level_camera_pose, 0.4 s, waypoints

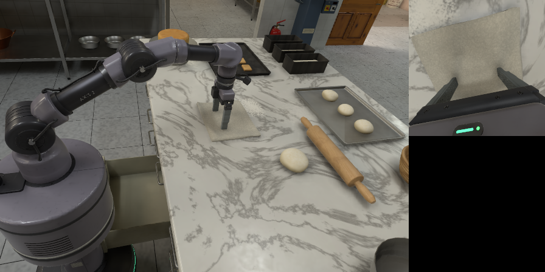R 120 635 858, 0 100 0, 25 0 -97, 110. Camera 1533, 6 65 76, 100 -9 0
R530659465500600500525500403110

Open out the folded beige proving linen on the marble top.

R527649468498600500544501410093
